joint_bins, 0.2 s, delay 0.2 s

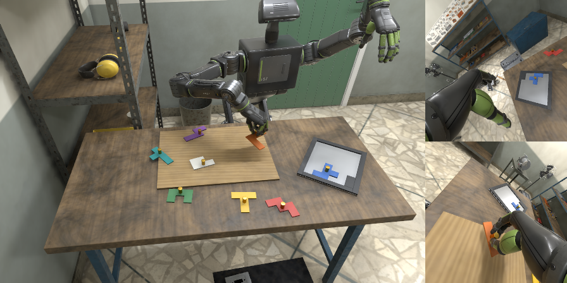R joints 90 60 -73 99 110 -74 -29, 472 -220 933, 0 0 -100, 36 93 0, 5, tips 16 38 123, 24 60 125, 6 57 124, -10 43 56, -22 42 51. L joints 128 16 -66 48 75 -108 30, 532 148 1264, 0 -1 -100, -100 0 0, 96, tips 15 12 123, 21 -106 124, 4 -106 125, -13 -107 122, -28 -104 102. Torso joints 282. Base. Camera 1363 -599 1687, -75 17 -64, 22 98 -1

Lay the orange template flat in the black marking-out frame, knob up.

139 104 116 136 91 138 197 0 128 128 128 128 128 128 128 128 128 128 128 128 128 128 128 129 127 128 126 128 128 127 255 128 128 128 128 128 128 128 128 128 128 128 128 128 128 128 127 128 128 128
